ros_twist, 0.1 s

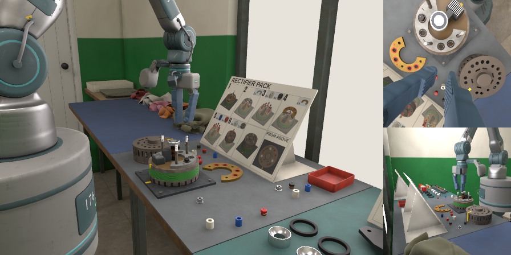R 393 312 160, 0 0 -100, -77 64 0, 21. Camera 328 -631 399, 10 96 -27, 99 -11 0

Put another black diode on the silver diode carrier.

twist: {linear: {x: -0.018, y: 0.206, z: -0.010}, angular: {x: 0.08, y: -0.02, z: 0.12}}
gripper: {position: 0.021}
